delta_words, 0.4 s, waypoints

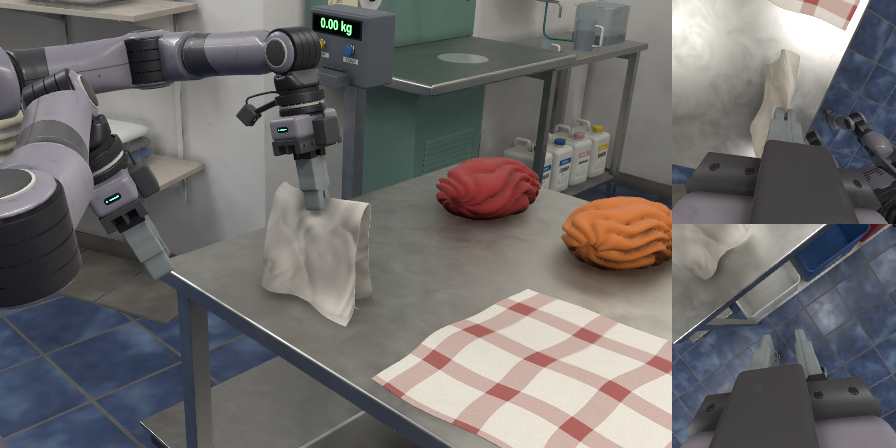R -200 399 817, 40 91 13, 32 -1 -95, 30. L -16 397 1009, 18 96 -20, -58 -7 -81, 3. Camera 1403, 1 39 92, 100 -2 0

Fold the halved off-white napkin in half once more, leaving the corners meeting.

R right 0 L left 43 up 25 near 60 tipnear 4 ccw 2 tipleft 2 close 3
